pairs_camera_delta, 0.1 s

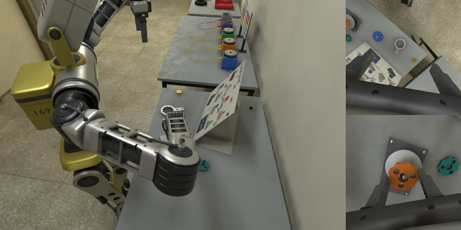R 8 166 818, 0 71 70, 94 -25 25, 55. L -125 -327 788, 0 71 70, -30 -67 68, 110. Base. Camera 786, 0 -71 -70

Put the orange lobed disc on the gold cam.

R: position x=+0 y=+2 z=+1 grip=-10 | L: position x=+0 y=+0 z=+0 | base forward=+0 left=+0 turn_left=+0.0
